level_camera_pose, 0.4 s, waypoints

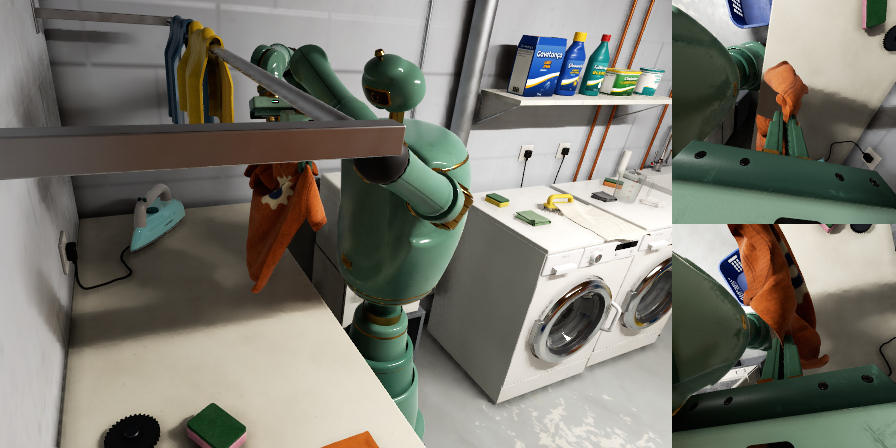R -122 340 1119, 17 91 -38, -91 0 -42, 3. L -41 332 956, -1 100 -2, -91 -1 -42, 5. Base. Camera 1638, 4 44 90, 100 -9 0
R469585530517591462409500458003 L490583489499600498409499458005 B500500500

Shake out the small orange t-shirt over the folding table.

R463572527518591462409500458003 L484571487500600499409500458004
